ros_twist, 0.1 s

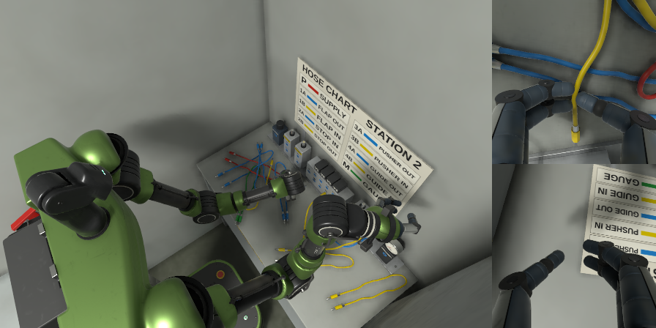R 644 -297 513, 82 0 -57, -15 97 -21, 24, tips 0 -21 145, 12 20 147, -12 20 147. L 599 105 10, 0 0 -100, 35 94 0, 1, tips 0 11 129, 12 -8 131, -12 -8 131. Base. Camera 212 -380 1277, 22 48 -85, 83 -54 -10

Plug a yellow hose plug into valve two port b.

right_twist: {linear: {x: 0.000, y: 0.000, z: 0.000}, angular: {x: 0.00, y: 0.00, z: 0.00}}
right_gripper: {position: 0.024}
right_thumb: {thumb_x: 0.000, thumb_y: 0.000, thumb_z: 0.000}
right_index: {index_x: 0.000, index_y: 0.000, index_z: 0.000}
right_middle: {middle_x: 0.000, middle_y: 0.000, middle_z: 0.000}
left_twist: {linear: {x: 0.000, y: 0.000, z: 0.000}, angular: {x: 0.00, y: 0.00, z: 0.00}}
left_gripper: {position: 0.000}
left_thumb: {thumb_x: 0.000, thumb_y: 0.000, thumb_z: 0.000}
left_index: {index_x: 0.000, index_y: 0.000, index_z: 0.000}
left_middle: {middle_x: 0.000, middle_y: 0.000, middle_z: 0.000}
cmd_vel: {linear: {x: 0.000, y: 0.000}, angular: {z: 0.00}}
